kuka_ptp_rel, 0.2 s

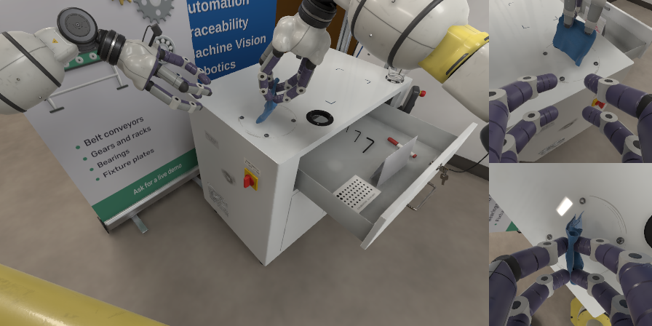R joints 92 -2 -73 49 -92 85 -50, 884 142 981, 11 35 -93, 20 -92 -32, 0, tips 29 -12 235, 29 14 235, -29 12 235, -29 -13 234. L joints 62 61 -48 95 -68 63 -131, 805 366 981, 35 -74 -58, -90 -43 0, 40, tips 29 33 235, 29 -33 234, -29 -33 234, -29 33 235. Torso joints 533. Camera 149 23 1400, 67 20 -71, 29 -96 0

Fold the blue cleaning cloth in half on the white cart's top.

R: PTP_REL {A1 -0.61, A2 0.38, A3 0.39, A4 0.82, A5 -0.62, A6 -2.53, A7 8.20}
L: PTP_REL {A1 0.05, A2 -0.03, A3 -0.03, A4 0.04, A5 -0.07, A6 0.01, A7 0.09}
